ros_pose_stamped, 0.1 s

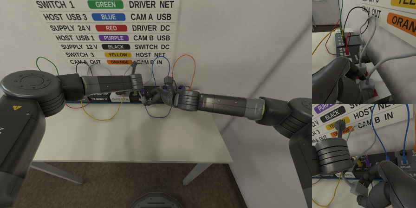R 543 50 118, 1 84 -55, 100 -3 -3, 19, tips 12 27 124, 23 61 125, 7 62 125, -10 43 56, -22 41 51. L 711 200 72, 65 2 -76, -4 -100 -5, 8, tips 19 -30 124, 16 -60 126, 7 -45 63, -10 -43 56, -22 -42 51. Base. Head 0 35. Camera 161 -1 468, 72 0 -70, 0 -100 0
right_pose: {position: {x: 0.5431, y: 0.0496, z: 0.1182}, orientation: {x: -0.638, y: -0.606, z: -0.332, w: 0.341}}
right_gripper: {position: 0.0189}
right_thumb: {thumb_x: 0.0117, thumb_y: 0.0274, thumb_z: 0.1242}
right_index: {index_x: 0.0235, index_y: 0.0606, index_z: 0.1254}
right_middle: {middle_x: 0.0068, middle_y: 0.0620, middle_z: 0.1246}
right_ring: {ring_x: -0.0102, ring_y: 0.0429, ring_z: 0.0560}
right_little: {little_x: -0.0217, little_y: 0.0414, little_z: 0.0511}
left_pose: {position: {x: 0.7109, y: 0.2002, z: 0.0720}, orientation: {x: -0.938, y: 0.026, z: -0.345, w: 0.019}}
left_gripper: {position: 0.0076}
left_thumb: {thumb_x: 0.0193, thumb_y: -0.0297, thumb_z: 0.1239}
left_index: {index_x: 0.0159, index_y: -0.0597, index_z: 0.1256}
left_middle: {middle_x: 0.0066, middle_y: -0.0451, middle_z: 0.0625}
left_ring: {ring_x: -0.0100, ring_y: -0.0428, ring_z: 0.0559}
left_little: {little_x: -0.0217, little_y: -0.0420, little_z: 0.0511}
base: {forward: 0.0000, left: 0.0000, turn_left: 0.000}
head: {pan: 0.002, tilt: 0.611}

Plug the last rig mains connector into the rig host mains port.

right_pose: {position: {x: 0.5442, y: 0.0503, z: 0.1194}, orientation: {x: -0.637, y: -0.606, z: -0.332, w: 0.342}}
right_gripper: {position: 0.0041}
right_thumb: {thumb_x: 0.0188, thumb_y: 0.0515, thumb_z: 0.1162}
right_index: {index_x: 0.0222, index_y: 0.0514, index_z: 0.1226}
right_middle: {middle_x: 0.0062, middle_y: 0.0511, middle_z: 0.1197}
right_ring: {ring_x: -0.0105, ring_y: 0.0424, ring_z: 0.0562}
right_little: {little_x: -0.0213, little_y: 0.0414, little_z: 0.0511}
left_pose: {position: {x: 0.7086, y: 0.2003, z: 0.0568}, orientation: {x: -0.942, y: 0.025, z: -0.334, w: 0.018}}
left_gripper: {position: 0.0000}
left_thumb: {thumb_x: 0.0191, thumb_y: -0.0611, thumb_z: 0.1111}
left_index: {index_x: 0.0218, index_y: -0.0284, index_z: 0.1103}
left_middle: {middle_x: 0.0066, middle_y: -0.0452, middle_z: 0.0625}
left_ring: {ring_x: -0.0101, ring_y: -0.0431, ring_z: 0.0558}
left_little: {little_x: -0.0213, little_y: -0.0415, little_z: 0.0520}
base: {forward: -0.0002, left: 0.0003, turn_left: 0.000}
